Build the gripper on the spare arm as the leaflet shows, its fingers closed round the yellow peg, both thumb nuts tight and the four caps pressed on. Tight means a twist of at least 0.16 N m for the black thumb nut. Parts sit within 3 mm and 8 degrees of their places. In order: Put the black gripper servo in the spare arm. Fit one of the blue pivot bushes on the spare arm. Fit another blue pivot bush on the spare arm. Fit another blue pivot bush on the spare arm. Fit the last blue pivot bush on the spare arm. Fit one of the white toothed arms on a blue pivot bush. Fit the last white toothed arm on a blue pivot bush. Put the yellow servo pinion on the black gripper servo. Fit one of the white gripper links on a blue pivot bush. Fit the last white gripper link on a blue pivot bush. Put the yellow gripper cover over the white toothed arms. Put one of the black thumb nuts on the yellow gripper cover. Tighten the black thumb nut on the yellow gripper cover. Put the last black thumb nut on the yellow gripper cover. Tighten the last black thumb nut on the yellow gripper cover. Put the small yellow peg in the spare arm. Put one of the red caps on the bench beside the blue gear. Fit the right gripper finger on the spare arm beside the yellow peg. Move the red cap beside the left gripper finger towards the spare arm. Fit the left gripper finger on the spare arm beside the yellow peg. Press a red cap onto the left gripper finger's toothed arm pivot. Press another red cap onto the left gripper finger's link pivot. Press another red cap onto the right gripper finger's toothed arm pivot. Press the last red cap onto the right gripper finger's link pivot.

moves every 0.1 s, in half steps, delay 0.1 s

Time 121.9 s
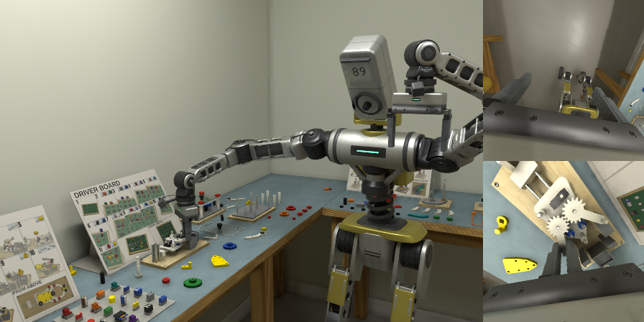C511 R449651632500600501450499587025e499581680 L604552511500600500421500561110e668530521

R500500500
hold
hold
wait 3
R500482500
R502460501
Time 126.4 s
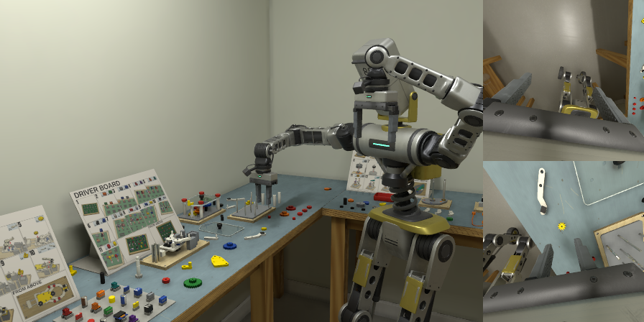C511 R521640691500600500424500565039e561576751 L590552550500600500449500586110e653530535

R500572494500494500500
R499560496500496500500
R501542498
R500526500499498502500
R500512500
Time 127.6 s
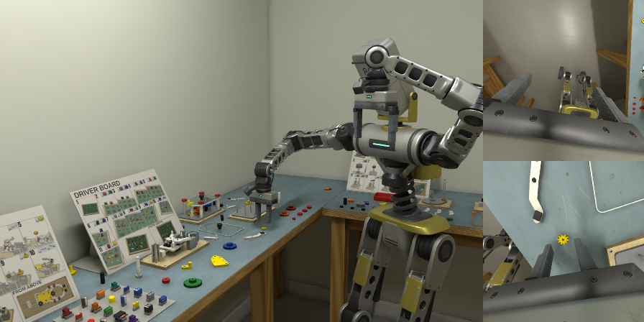C511 R520658690500600500422500562039e559582748 L590552550500600500449500586110e653530535

R500534500
R500526500500500500500
R501518498
R502510501
hold
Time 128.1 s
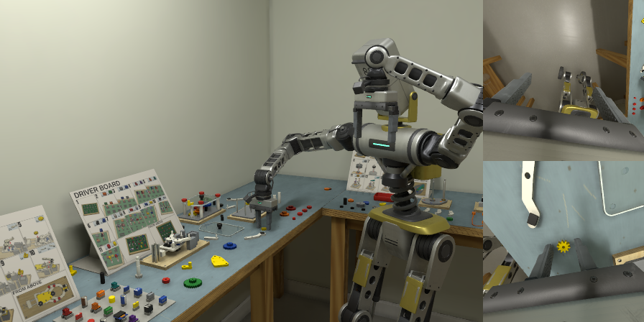C511 R521664690501600500422501562039e558584747 L590552550500600500449500586110e653530535

hold
R500500500500500500461
hold
hold
hold
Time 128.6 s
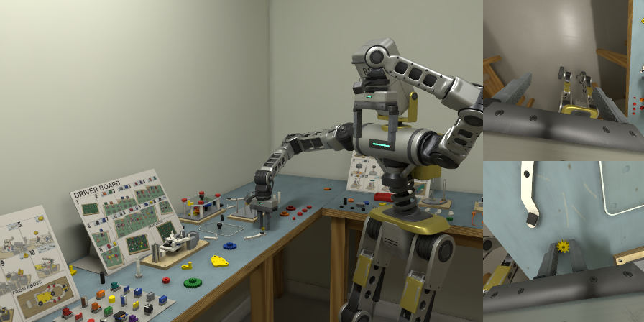C511 R521664690501600500422501562022e558584747 L590552550500600500449500586110e653530535

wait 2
R498480499
R496456499
R490430499500498500500
R477412500500496500500
R455412498500494500500
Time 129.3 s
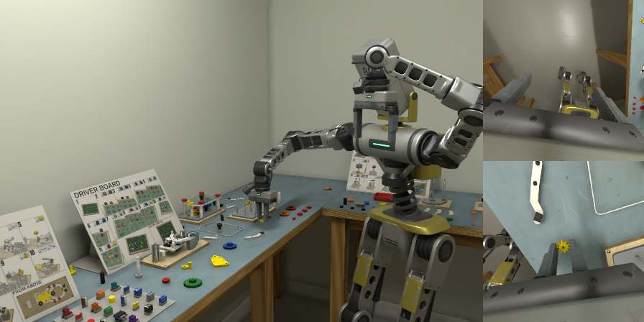C511 R518649690500600500421500561022e558580748 L590552550500600500449500586110e653530535

R431426493500492500500
R415444486500492500500
R409460485502492501500
R415470486502492501500
R424478489
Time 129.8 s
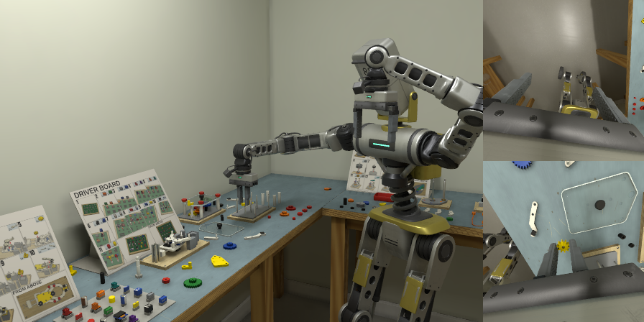C511 R496634687501600500416501555022e548584736 L590552550500600500449500586110e653530535

R444486493501498502500
R464492496501498502500
R482496499
hold
hold
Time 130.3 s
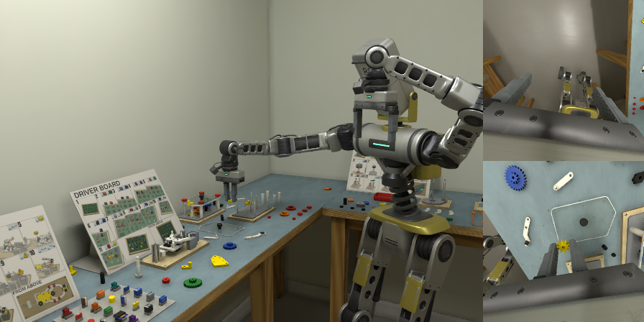C511 R487632686500600500416500554022e544584729 L590552550500600500449500586110e653530535

hold
B504500502
B514500507
B527500513
B540501519
B551501524
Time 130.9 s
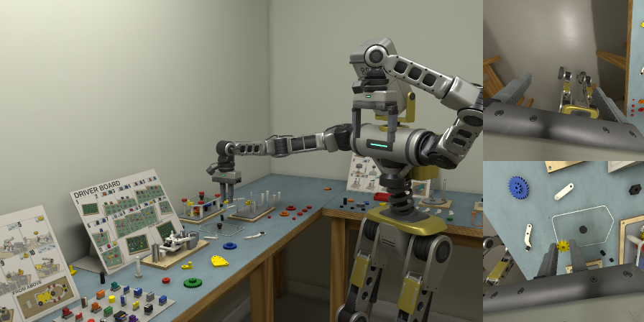C511 R479632677500600500414500551022e532584720 L586552545500600500447500585110e648530530

R499502496 B557501527
B559501528
B557502527
R500498500 B551502525
B542501521
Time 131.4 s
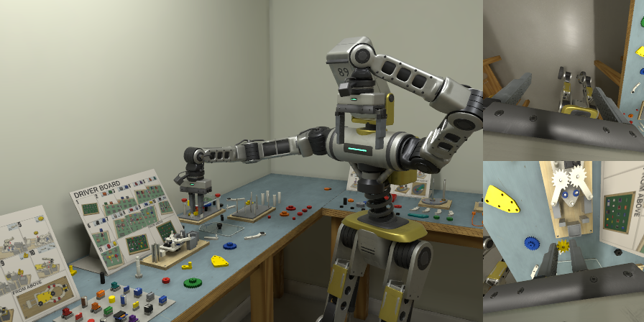C511 R451632642500600500409500542022e500584690 L571552521500600500438500579110e634530513

R501498502 B531500515
B517500508
R503498505
hold
R501498502
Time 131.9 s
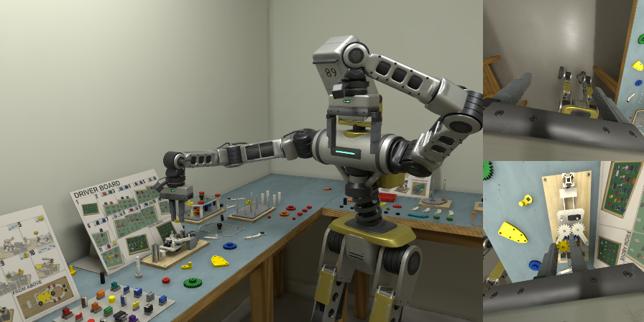C511 R442632628500600500408500539022e491584681 L567552512500600500435500576110e631530509

hold
hold
hold
hold
R488504497500502500500
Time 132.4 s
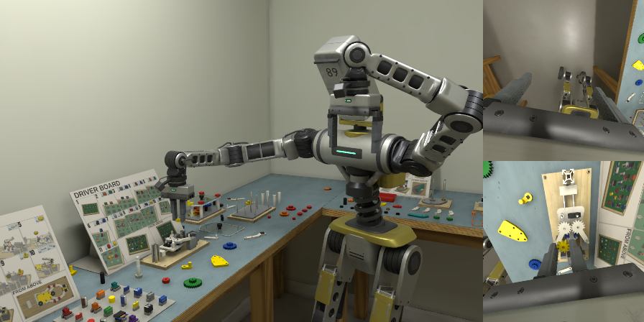C511 R442632629500600500408500539022e491584681 L567552513500600500435500576110e631530509

R474510495500506500500
R460522493500514500500
R453532491500520500500
R459540491502520501500
R471542492502516501500
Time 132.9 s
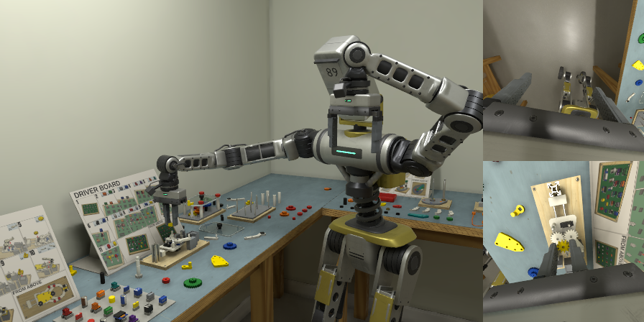C511 R432639626501600501414501551022e489586670 L567552513500600500435500576110e631530509

R485534496499510502500
R494524498499506502500
R500512500
hold
hold
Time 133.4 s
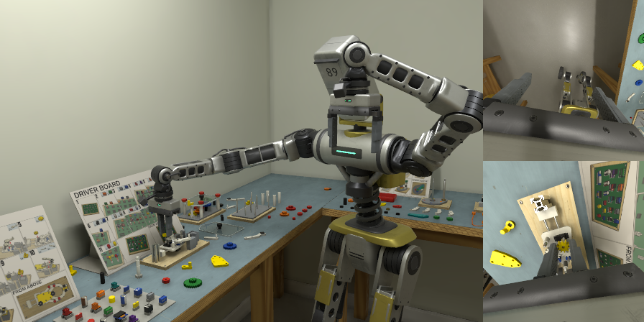C511 R430645626500600501417500555022e489588668 L567552513500600500435500576110e631530509

R498504499501500498500
R498508499503500497500
R499510498
R499510498
R500510500
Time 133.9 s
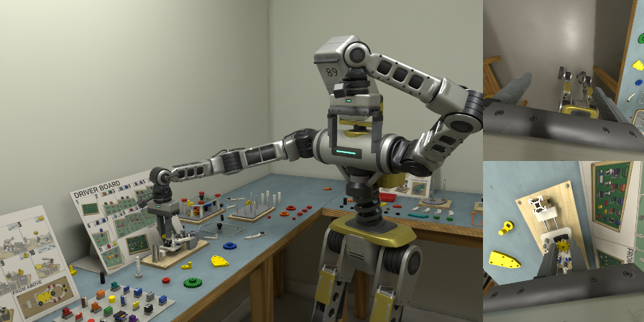C511 R430647625502600502417500555022e489588665 L567552513500600500435500576110e631530509

R500508500
R500504500
hold
hold
hold
R499502502501500498500
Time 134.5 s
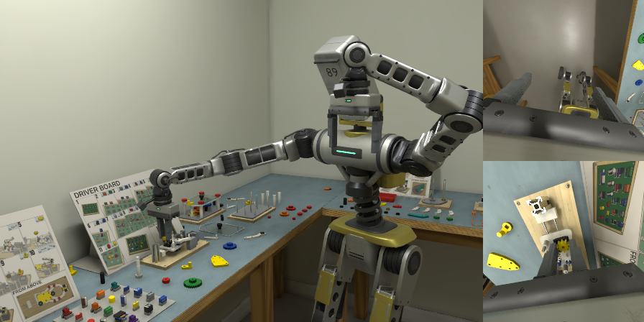C511 R430648626502600502417501555022e489589665 L567552513500600500435500576110e631530509

R499504502
R500506500
R500508500
R500510500
R500510500
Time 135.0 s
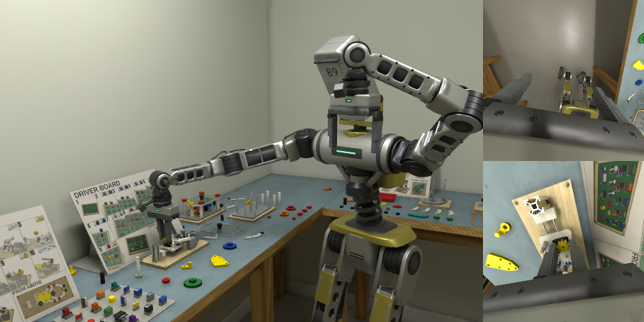C511 R430650626503600502417501555022e489589664 L567552513500600500435500576110e631530509

R500510500
R500510500
hold
hold
hold
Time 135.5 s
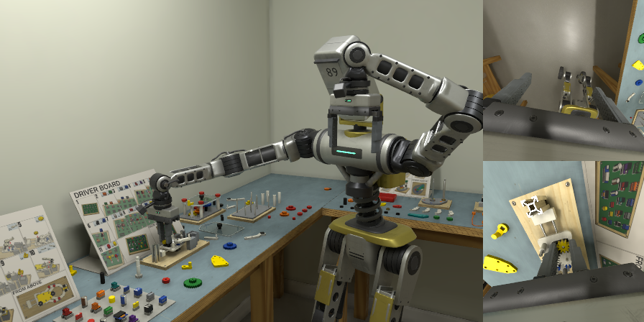C511 R430651626503600502417501555022e489590664 L567552513500600500435500576110e631530509

hold
R500502500500500500514
R500502500500500500507
hold
hold
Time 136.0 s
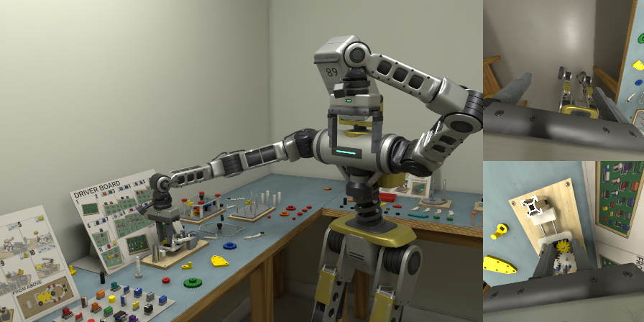C511 R430651626503600502417501555029e489590664 L567552513500600500435500576110e631530509

hold
hold
R500482500
R499464502500504500500
R499446512500522500500
R500440523500540500500
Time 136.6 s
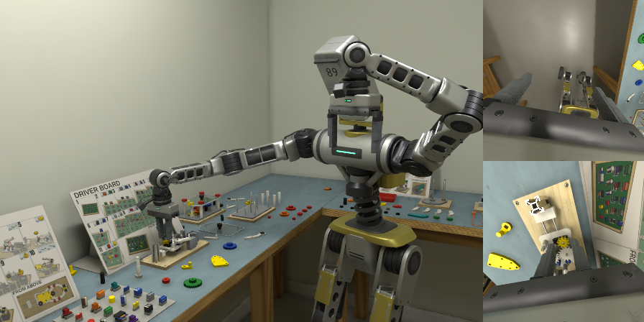C511 R430644627503600502421501561029e488587666 L567552513500600500435500576110e631530509

R502452532500556500500
R502470538500566500500
R501484542500568500500
R503490542500568500500
R503494542500568500500
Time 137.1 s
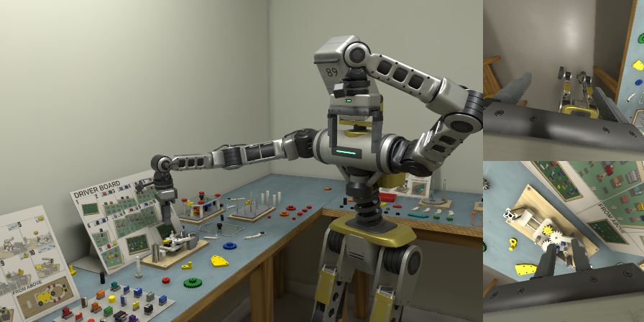C511 R430636638503600500476501597029e490585676 L567552513500600500435500576110e631530509

R503498540500570500500
R501498540501570502500
R501498540502568501500
R502496538500568500500
R502496536500570500500
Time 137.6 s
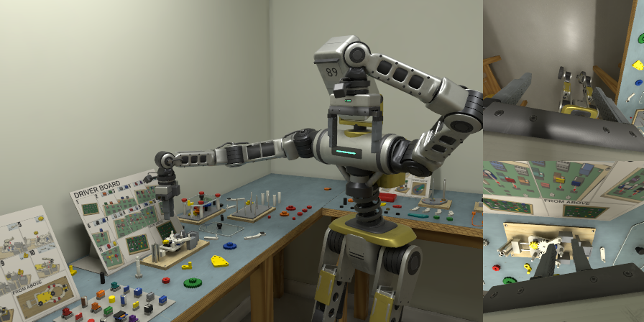C511 R431635648502600499535500594029e492584684 L567552513500600500435500576110e631530509

R502496538500570500500
R501498540502568501500
R501498542502568501500
R499498541500568500500
R500496544500568500500
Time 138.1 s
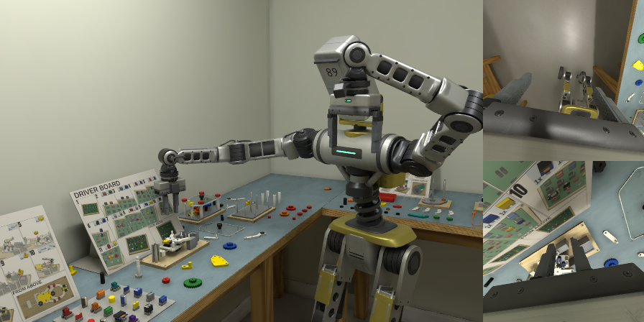C511 R431634661500600499589500546029e495583691 L567552513500600500435500576110e631530509

R503498547502564501500
R503496542502556501500
R502496536500546500500
R501498527500532500500
R501498519500518500500
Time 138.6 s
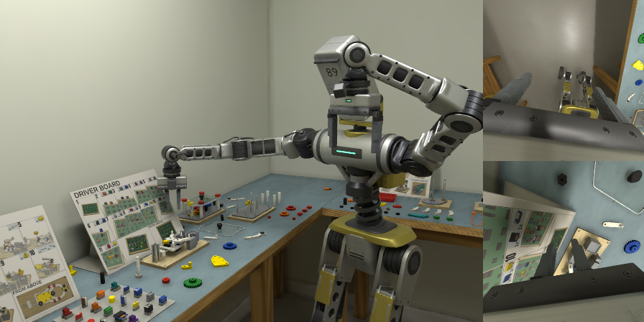C511 R431633670500600500600500506029e498581697 L567552513500600500435500576110e631530509

R501498511500508500500
hold
hold
hold
B496500496
B485500486
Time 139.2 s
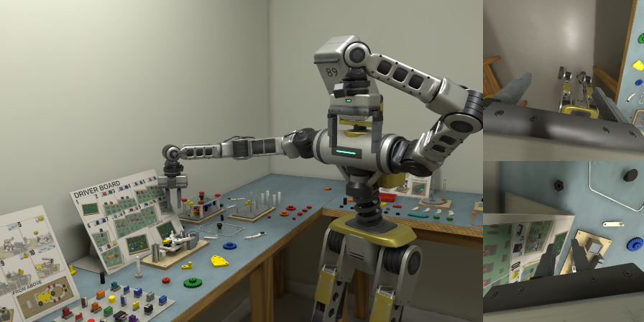C511 R432633672500600500600500502029e500580699 L567552513500600500436500576110e631530509

B471501473
R502498507 B458502460
L503498505 B449502451
R501500502500502500500 B444502446
R502500501 L499500502 B444503446
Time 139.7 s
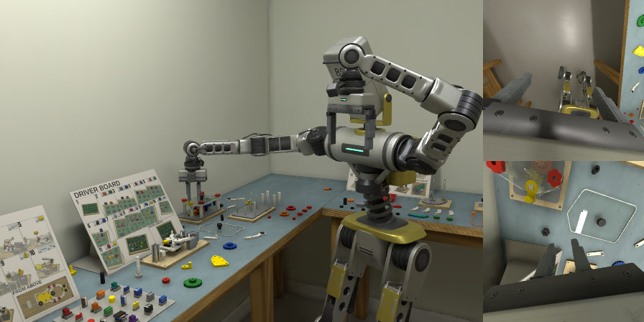C511 R456633708500600500599500488029e532580728 L568552532500600500447500585110e631530520

B449503451
B457502459
B469501470
R497502497 L497502497 B484500484
R495502495 L497502495 B500500492
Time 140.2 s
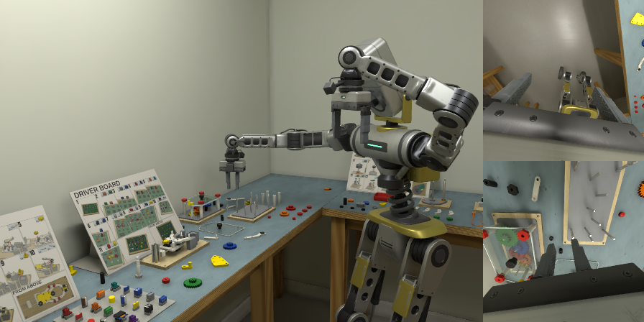C511 R492633744499600500596500472029e564580750 L574552553500600500461500592110e634530530

R495502495501498498500 B516500488
B531499476
B543498464
R497504503 B551498455
R499502502 L496500501 B555498452
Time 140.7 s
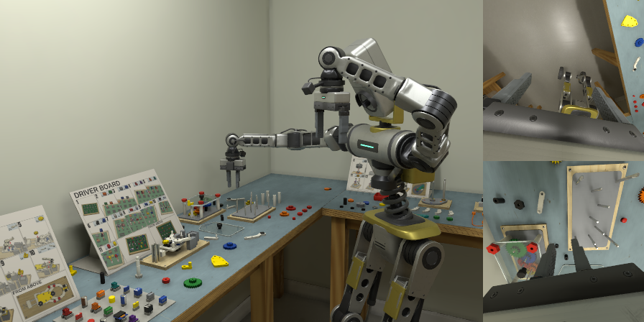C511 R486633754500600500593500462029e558580751 L548552554500600500471500596110e605530525

B555498453
B549498458
B539498466
B525499477
L506498500 B510500490
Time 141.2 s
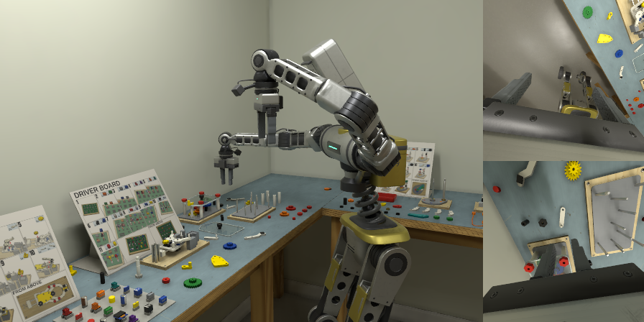C511 R480634767500600500587500450029e551580754 L513552561500600500484500599110e564530524

R501496498
L507498498
R500500500
hold
hold
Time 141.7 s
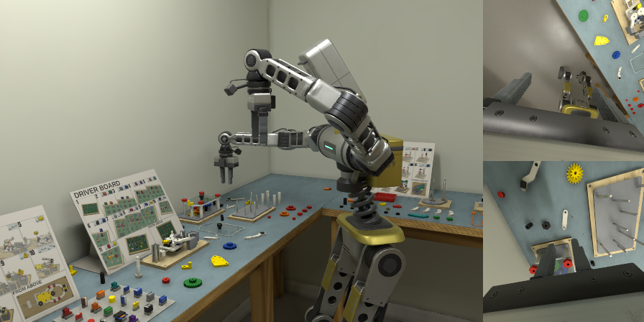C511 R480633767500600500586500449029e551581754 L512552561500600500485500599110e564530524

hold
R502516501498506501500
R502536499497514503500
R505554497495522505500
R505564497492528506500
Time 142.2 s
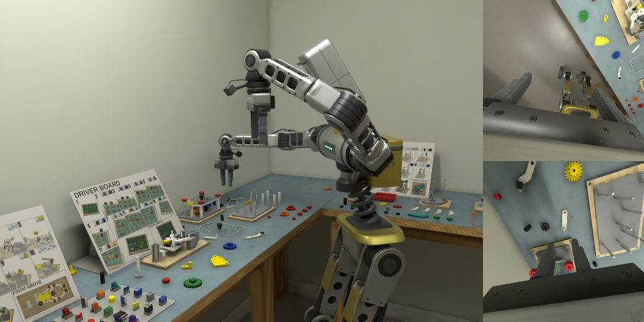C511 R480639767498600498582500443029e553582755 L512552561500600500485500599110e564530524

R502562499492528506500
R499554498494524507500
R499542498496518505500
R500530500498512501500
R500516500
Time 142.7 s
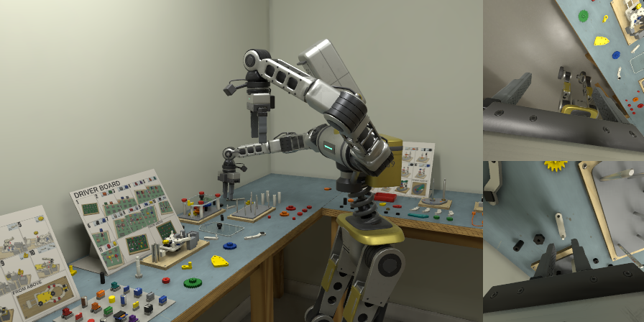C511 R481654767493599493567500426029e554585755 L512552561500600500485500599110e564530524

hold
hold
hold
R499510502499500502500
R498520501
R498530499
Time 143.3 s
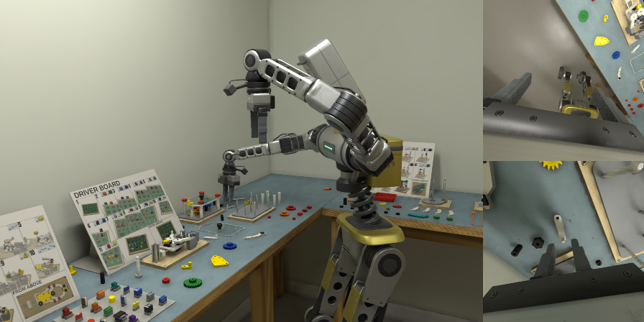C511 R481657767492599493567500425029e554586754 L512552561500600500485500599110e564530524

R499536498
R500530500
R499520502
R501510502
hold
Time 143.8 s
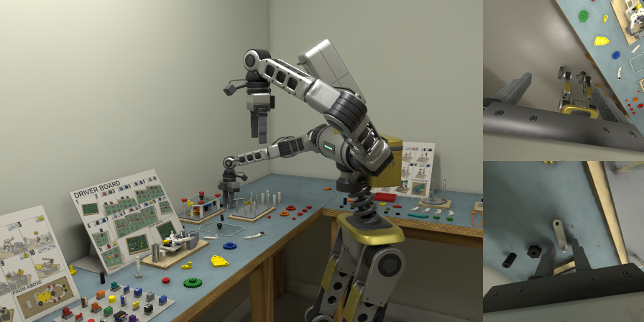C511 R481663767492599493567500425029e552589753 L512552561500600500485500599110e564530524

hold
R500498500500498500471
hold
hold
hold
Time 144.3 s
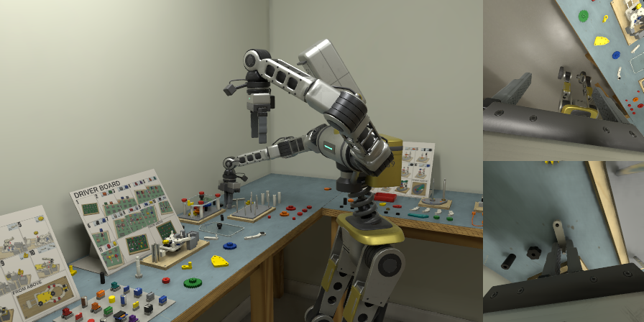C511 R481663767492599493567500426012e552589753 L512552561500600500485500599110e564530524

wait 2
R500480500
R500456500500496500500
R501432498500476500500
R500420492500454500500
R497420487502438499500
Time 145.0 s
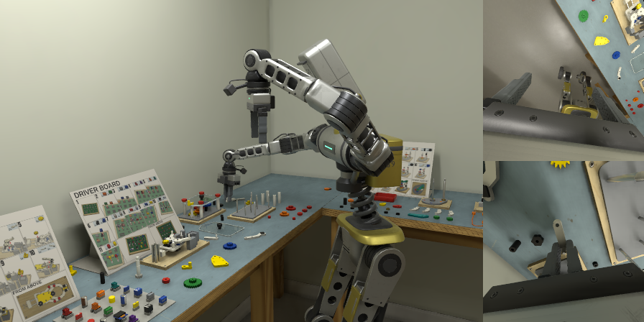C511 R481647766494599492583501445012e554584755 L512552561500600500485500599110e564530524

R493430481502430499500
R490442476502428499500
R489452472502426499500
R487460465502426499500
R483466458502426501500
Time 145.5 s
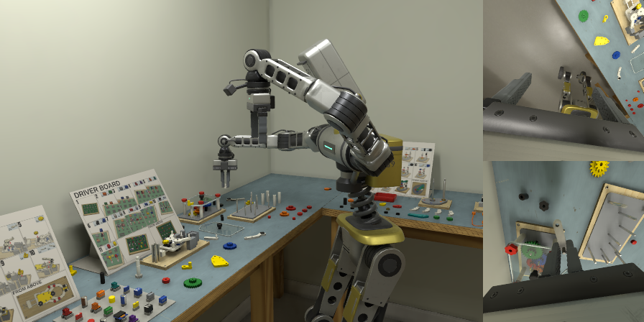C511 R478634759500600492600500505012e549582753 L512552561500600500485500599110e564530524

R481474457502428501500
R481484455502428501500
R479492455502426501500
R479496455502426501500
R480498453501428502500
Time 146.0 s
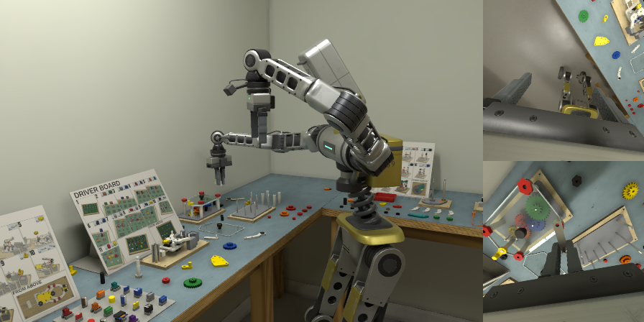C511 R473629747504600495572500569012e542583749 L512552561500600500485500599110e564530524

R479500455501428502500
R479500457501426502500
R477498456499426502500
R478498454499428502500
R478498452499428502500
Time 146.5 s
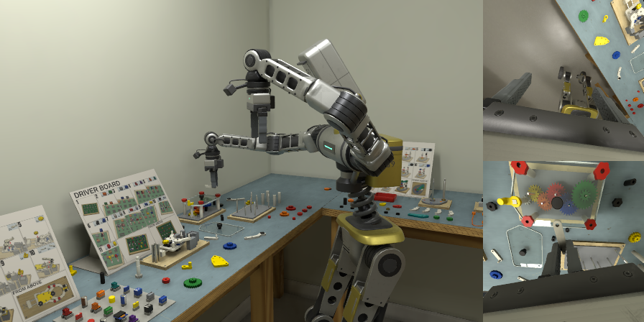C511 R466629733504600499503501600012e535584744 L512552561500600500485500599110e564530524

R477498450499426502500
R477500448499426502500
R475500447499428504500
R473500447499428504500
R474502445499428502500
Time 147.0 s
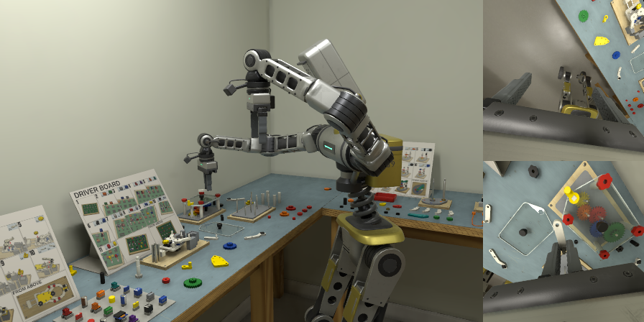C511 R460629719501600501443500582012e528584737 L512552561500600500485500599110e564530524

R474504443499430502500
R477506448498438501500
R479510455498450501500
R486514469499464502500
R494516486500478500500
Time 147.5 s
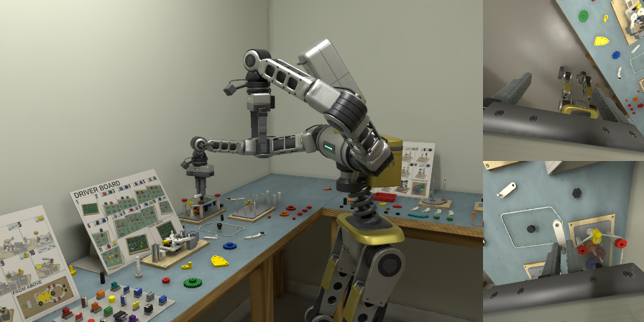C511 R454631706500600500409500542012e522585729 L512552561500600500485500599110e564530524

R497510497500490500500
hold
hold
B499500501
B499500509
B500500524
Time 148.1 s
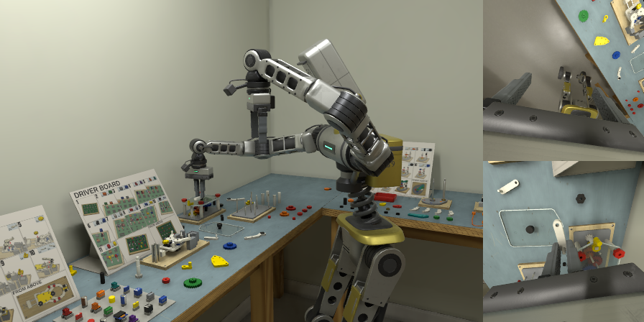C511 R453633705500600500407500537012e521585728 L513552561500600500484500599110e566530524

R501500496 L501500498 B501500541
R500500494 B500500554
L503500497 B500500562
B500500565
R498500499 B500500564
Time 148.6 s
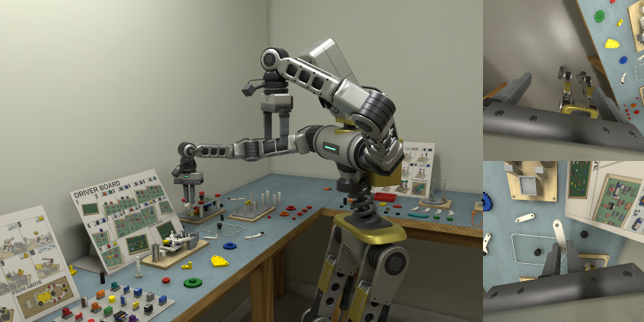C511 R443633676500600500402500519012e504585709 L528552545500600500467500594110e589530518

B500500559
B500500548
R501500502 B500500534
R501500504 L498500501 B500500517
hold
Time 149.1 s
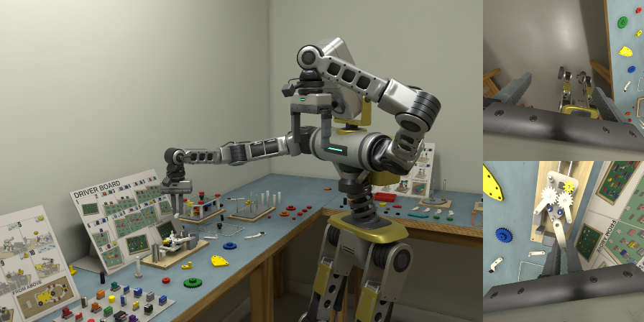C511 R438633646500600501400500501012e493585692 L546552533500600500450500587110e608530518

R499500504 L497500503
hold
L500500500
hold
hold
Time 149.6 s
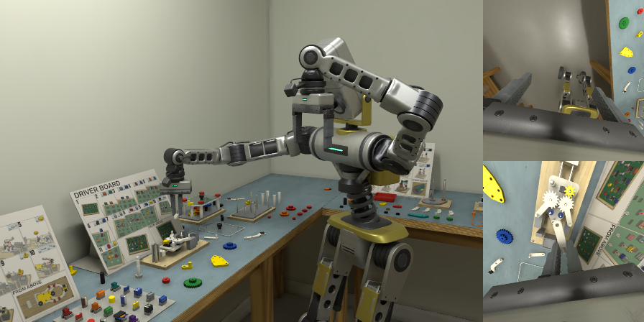C511 R438633646500600500400500501012e493585692 L545552533500600500450500587110e607530518

R500502500
R498512501504500501500
R498526501506498500500
R498540501510498501500
R498548501514498502500
R498540499512498503500
